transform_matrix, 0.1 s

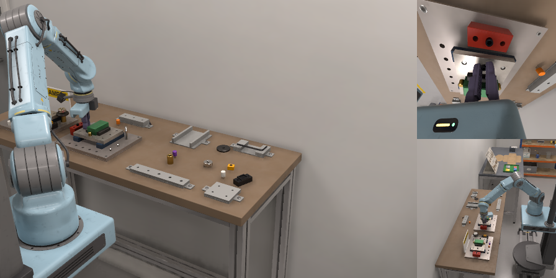R 519 290 55, 0 0 -100, 93 37 0, 8. Base. Camera -611 -850 743, 78 45 -43, 50 -87 0
matrix: -0.371 0.929 -0.001 0.519 0.929 0.371 -0.003 0.290 -0.002 -0.002 -1.000 0.055; gripper: 0.008
base: 0.000 0.000 0.000

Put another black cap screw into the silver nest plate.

matrix: 0.065 0.998 -0.002 0.520 0.998 -0.065 0.006 0.289 0.006 -0.002 -1.000 0.054; gripper: 0.000
